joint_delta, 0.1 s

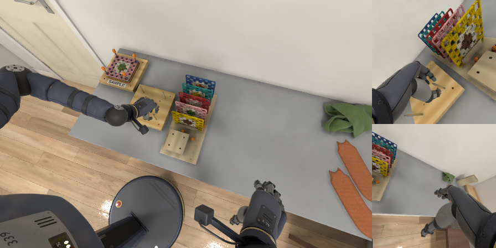R joints 52 74 -51 139 53 -81 61, 432 -263 307, 0 0 -100, 100 0 0, 96, tips 15 -12 123, 21 106 124, 4 106 125, -13 107 122, -28 104 102. L joints 51 53 -89 115 12 -67 87, 480 211 85, 6 2 -100, -99 -9 -6, 13, tips 15 -27 125, 15 -66 126, 6 -43 73, -10 -40 64, -22 -38 57. Torso joints 789. Base. Camera 368 -139 794, 23 27 -93, 67 -74 -5

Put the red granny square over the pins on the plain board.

L513508510524521481488502t500501500i500499499m500500501r500500502l501500501 B500500500
